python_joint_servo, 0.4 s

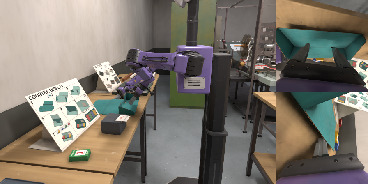R joints 72 54 70 71 15 -41 -15, 613 -245 899, 46 77 -44, 23 38 90, 0. L joints 98 -7 62 99 32 86 -89, 441 -110 945, 59 -2 -81, 3 100 0, 80. Torso joints 838. Base. Camera 178 1159 1374, 16 -95 -27, -99 -16 -3
right.servo_j([1.260, 0.947, 1.229, 1.247, 0.267, -0.722, -0.257])
right.gripper.move(0.000)
left.servo_j([1.706, -0.122, 1.083, 1.721, 0.556, 1.498, -1.545])
left.gripper.move(0.080)
torso.move(0.838)
base.move(0.000, 0.000, 0.000)

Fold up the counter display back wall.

left.servo_j([1.743, -0.232, 0.939, 1.726, 0.304, 1.572, -1.351])
